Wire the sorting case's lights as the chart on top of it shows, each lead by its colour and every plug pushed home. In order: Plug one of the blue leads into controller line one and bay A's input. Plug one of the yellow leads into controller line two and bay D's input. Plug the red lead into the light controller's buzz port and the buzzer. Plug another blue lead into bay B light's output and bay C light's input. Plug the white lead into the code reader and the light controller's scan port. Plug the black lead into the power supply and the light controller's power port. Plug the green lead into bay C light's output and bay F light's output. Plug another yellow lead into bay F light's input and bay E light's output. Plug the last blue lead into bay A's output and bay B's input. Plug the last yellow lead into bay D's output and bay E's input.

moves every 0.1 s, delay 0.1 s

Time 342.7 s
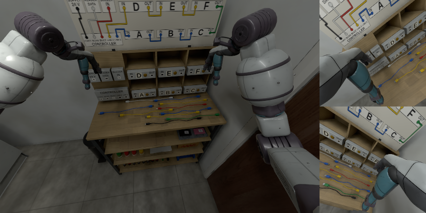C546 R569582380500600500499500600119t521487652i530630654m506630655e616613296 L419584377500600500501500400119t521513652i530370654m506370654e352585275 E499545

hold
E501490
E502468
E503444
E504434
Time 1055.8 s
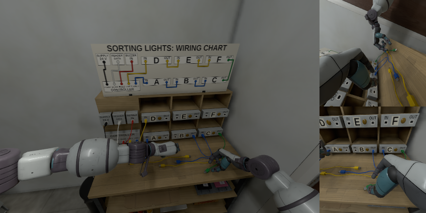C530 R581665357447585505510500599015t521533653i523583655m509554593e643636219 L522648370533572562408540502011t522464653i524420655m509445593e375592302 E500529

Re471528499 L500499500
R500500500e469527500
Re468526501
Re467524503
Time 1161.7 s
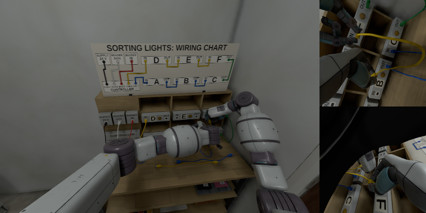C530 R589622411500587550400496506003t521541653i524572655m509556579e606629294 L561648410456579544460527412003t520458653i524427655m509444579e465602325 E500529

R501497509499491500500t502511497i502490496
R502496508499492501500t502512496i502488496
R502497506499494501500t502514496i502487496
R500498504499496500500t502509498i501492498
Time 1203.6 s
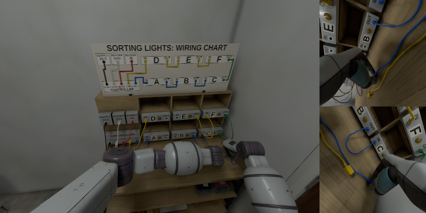C530 R624672384539590517471495596003t520540653i524572655m509556579e603660245 L536670373438579499511508401003t521459653i525427655m509444579e462610321 E500529

R495490496i501493498 L496490503500508500500
R491493494 L495493503499511500500
R488495491500501500500 L494494504499512500500
R485495489 L493494505500513500500e476488506
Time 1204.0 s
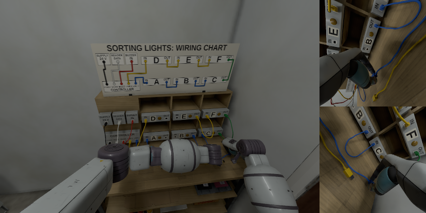C530 R622668382539590517471495596003t520540653i524572655m509556579e603660245 L535667375438579506500507400003t521459653i525427655m509444579e457607323 E500529

R484496488499502500500 L492493505500513500500
R484497487 L492494505500514500500
R484498486500501500500 L492496505500514499500t501491498i501508498
R483496487500501500500 L492495505500513499500t501490497i501509497
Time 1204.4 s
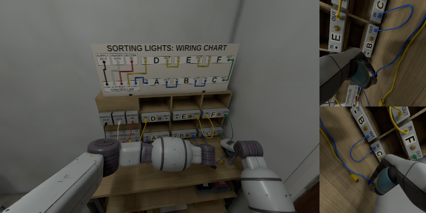C530 R615666378540590516473495596003t520540653i524572655m509556579e600662242 L532664377440578518481508402003t521459653i525427655m509444579e447603325 E500529

R483495487500502500500 L493495505499513499500t501489497i501511497
R483496487 L493495506499514500500t502491498i501509497m500500499e474487503
R483497488499502500500 L492497506500514500500t502489497i501511496
R482496490 L492498507500513499500t502488497i502512496
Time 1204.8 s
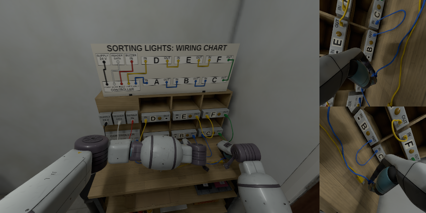C530 R607664371540590515475494597003t520540653i524572655m509556579e595665237 L529662381446578531459507409003t520459653i524428655m509444579e433597327 E500529

R481497492499502500500e486505498 L492500508499513499500t502486496i502513496
R481499494499502500500 L491501509499514500500
R480499497498503500500 L491501509500514500500
R479499498498503500500 L491501509500513499500e474489498
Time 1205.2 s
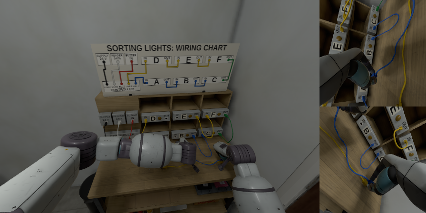C530 R599663368540591513478495597003t520540653i524572655m509556579e590667237 L526661384453578541442507419002t520458653i524428655m509444578e423594326 E500529

R478499499498503500500i501493497 L492500509500513499500
R479498498498503500500 L492500510500514499500
R479497498498503500500i501494498 L492501510500514499500
R478497498499503500500 L491500510499514499500
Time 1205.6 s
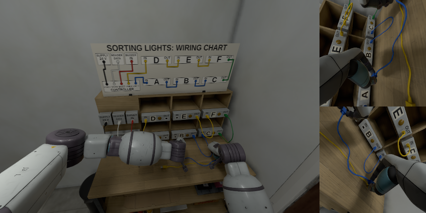C530 R591662367541591510482498598003t520540653i524571655m509556580e585667239 L523661388461578548429507430002t520458653i524428655m509444578e415590325 E500529

R478498498499503500500e489501506 L491501510499514499500
R479498498498503500500e502498506 L491500510500514499500
R480499499498503500500i501493498e505497508 L492501510500514500500
R480499500498503500500 L493501511500513500500
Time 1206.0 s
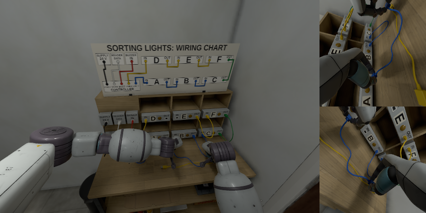C530 R581661366541591506487500599003t520540653i524572655m509556580e583667243 L520662393473578556415507448002t520458653i524428655m509444578e405585323 E500529

R480499503497504501500e492498514 L493503512499513499500
R481498508496506501500i501494498e499494521 L493504514499514499500
R484498513496508501500i501493498e500491527 L493503517500514499500
R486500516495509501500e496491530 L495505517499512499500
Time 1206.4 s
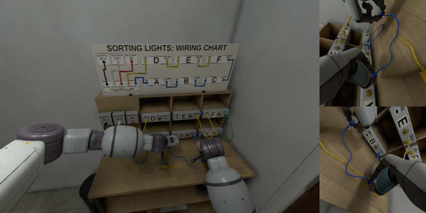C530 R573661368541591499494504600003t520540653i524572655m509556580e581665251 L518662399485578560406507467002t520458653i524428655m509444578e400580322 E500529

R487500517495509501500t502509498i501492498e498489532 L496505515499511500500
R487498518495509501500t502508498i501493498m500500499e497488532 L497502513500510500500
R487498517495509501500t501509497i501492497e494488532 L497502511500508500500
R486498517495509501500t501507498i501493498e496487532 L497502508499506499500t503489497i502511496
